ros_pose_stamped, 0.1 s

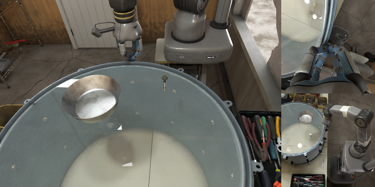R 303 -202 373, 1 0 -100, -93 35 -1, 4, tips 0 -9 123, 9 0 123, 0 9 123, -9 0 124. Camera 822 -83 751, -68 -13 -72, -11 99 -8
pose: {position: {x: 0.3027, y: -0.2020, z: 0.3727}, orientation: {x: -0.568, y: 0.823, z: -0.002, w: 0.002}}
gripper: {position: 0.0039}
thumb: {thumb_x: 0.0000, thumb_y: -0.0085, thumb_z: 0.1232}
index: {index_x: 0.0089, index_y: 0.0000, index_z: 0.1232}
middle: {middle_x: 0.0000, middle_y: 0.0087, middle_z: 0.1232}
ring: {ring_x: -0.0091, ring_y: 0.0000, ring_z: 0.1237}

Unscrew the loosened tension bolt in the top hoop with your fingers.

pose: {position: {x: 0.3028, y: -0.2019, z: 0.3719}, orientation: {x: -0.556, y: 0.831, z: -0.001, w: 0.001}}
gripper: {position: 0.0022}
thumb: {thumb_x: 0.0000, thumb_y: -0.0079, thumb_z: 0.1230}
index: {index_x: 0.0076, index_y: 0.0000, index_z: 0.1230}
middle: {middle_x: 0.0000, middle_y: 0.0082, middle_z: 0.1230}
ring: {ring_x: -0.0079, ring_y: 0.0000, ring_z: 0.1228}
